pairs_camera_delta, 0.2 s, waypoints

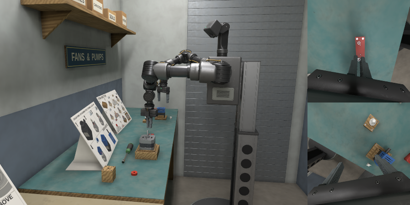R 79 -15 2015, 0 98 19, -63 -15 76, 94. L -30 162 1647, 0 98 19, 92 7 -38, 9. Base. Camera 1344, 0 -98 -19

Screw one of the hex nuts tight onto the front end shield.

R: position x=+0 y=+0 z=-1 rotation rx=+0.1 ry=+0.0 rz=+0.0 | L: position x=-2 y=-17 z=-40 rotation rx=+0.0 ry=-9.6 rz=-1.8 grip=-9 | base forward=+0 left=+0 turn_left=+0.0
